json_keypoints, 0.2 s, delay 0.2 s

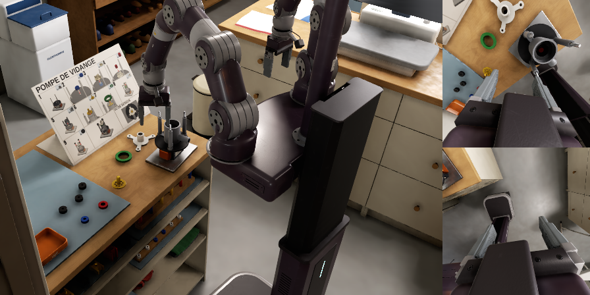R 278 -307 310, 0 0 -100, 0 -100 0, 94. L 452 110 194, 0 0 -100, -69 -72 -1, 75. Base. Camera -576 998 1159, 50 -61 -62, -74 -67 6
{"right": {"points": [277.9, -306.6, 430.1, 277.6, -249.5, 310.1, 277.6, -363.5, 310.1]}, "left": {"points": [451.9, 109.9, 314.2, 419.8, 76.0, 193.9, 485.0, 144.6, 194.4]}, "base": [0.0, 0.0, 0.000]}

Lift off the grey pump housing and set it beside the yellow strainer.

{"right": {"points": [278.4, -307.2, 429.8, 278.3, -250.1, 309.9, 278.3, -364.1, 309.8]}, "left": {"points": [451.9, 38.8, 319.4, 420.0, 4.7, 199.1, 484.6, 73.9, 199.6]}}
